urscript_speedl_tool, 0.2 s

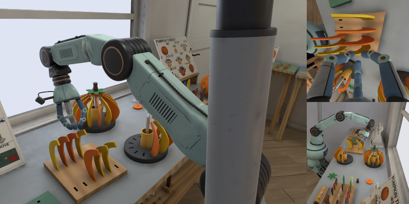R -252 413 697, 31 91 -29, -24 37 90, 21, tips 0 -18 147, 16 9 146, -16 10 147. Base. Camera 564, 3 40 92, 100 -8 0

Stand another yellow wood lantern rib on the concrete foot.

speedl(in_tool([0.001, 0.004, 0.074, -0.02, 0.03, -0.02]), a=5)
rq_move(218)
set_thumb([0.000, 0.000, 0.000])
set_index([0.000, 0.000, 0.000])
set_middle([0.000, 0.000, 0.000])
set_base([0.000, 0.000, 0.00])
